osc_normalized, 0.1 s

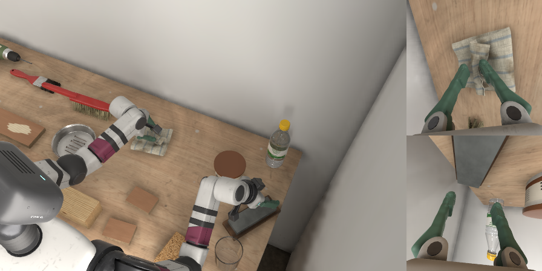R 544 -359 83, 57 -37 -74, 54 84 0, 73. L 621 81 33, 35 -20 -91, -93 -20 -31, 22. Camera -79 -420 1213, 53 23 -81, 42 -91 2

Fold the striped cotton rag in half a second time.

[0.000, 0.000, 0.000, 0.000, 0.000, 0.000, -0.47, 0.068, 0.015, 0.013, -0.007, -0.068, 0.004, 0.57]
